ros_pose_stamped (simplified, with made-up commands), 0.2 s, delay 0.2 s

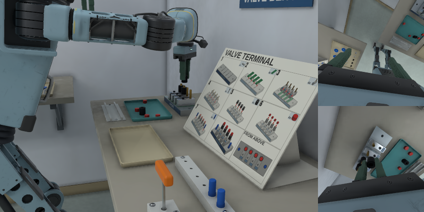R 600 -104 134, -1 0 -100, -84 -55 0, 23. L 330 279 390, 0 0 -100, 0 -100 0, 110. Base. Camera -52 -1196 381, 42 86 -28, 90 -44 -1
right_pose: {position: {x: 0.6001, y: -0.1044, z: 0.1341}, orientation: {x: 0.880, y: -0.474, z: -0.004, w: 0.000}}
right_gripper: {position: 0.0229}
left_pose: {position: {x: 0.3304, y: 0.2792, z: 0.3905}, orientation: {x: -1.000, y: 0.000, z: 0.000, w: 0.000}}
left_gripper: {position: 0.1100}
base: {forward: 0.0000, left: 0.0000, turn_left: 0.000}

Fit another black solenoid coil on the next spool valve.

right_pose: {position: {x: 0.6116, y: -0.1057, z: 0.1241}, orientation: {x: 0.880, y: -0.474, z: 0.001, w: -0.001}}
right_gripper: {position: 0.0139}
left_pose: {position: {x: 0.3300, y: 0.2790, z: 0.3907}, orientation: {x: -1.000, y: 0.000, z: 0.000, w: 0.000}}
base: {forward: -0.0001, left: 0.0000, turn_left: 0.000}
